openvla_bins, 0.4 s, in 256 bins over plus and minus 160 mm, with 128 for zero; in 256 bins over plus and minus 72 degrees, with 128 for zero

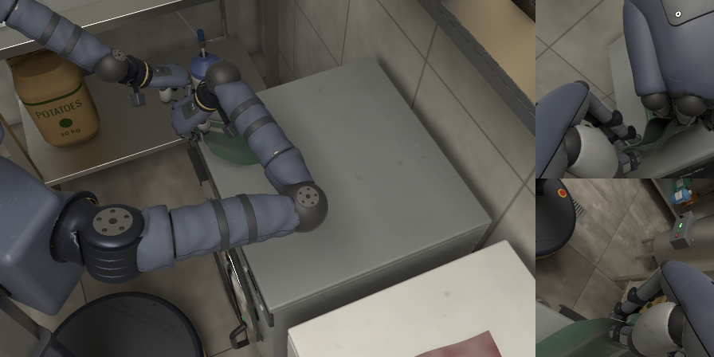R -163 -102 1273, 10 26 96, -94 34 1, 0, tips 15 34 125, 23 49 125, 8 49 127, -10 43 56, -22 42 51. L -197 -179 1313, 19 50 84, -88 46 -8, 0, tips 14 -30 124, 23 -45 124, 5 -44 124, -10 -43 56, -22 -42 51. Camera 1136, -2 -55 -84

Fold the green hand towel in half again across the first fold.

130 130 130 127 126 130 0 128 128 128 128 128 128 128 128 128 128 128 128 128 128 128 132 130 132 128 128 129 0 128 128 128 128 128 128 128 128 128 128 128 128 128 128 128
